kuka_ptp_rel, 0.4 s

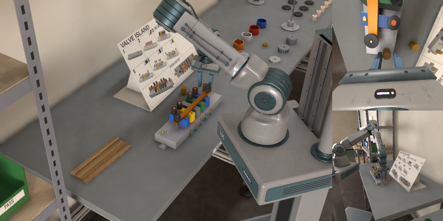R joints 41 60 -58 118 73 51 164, 90 -439 68, 0 0 -100, 78 -62 0, 32. Torso joints 601. Base. Camera 692 1003 1148, -23 -75 -62, -96 29 0

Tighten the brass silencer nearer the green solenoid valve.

PTP_REL {A1 3.02, A2 -3.41, A3 4.96, A4 0.11, A5 -3.36, A6 -4.86, A7 -34.40}
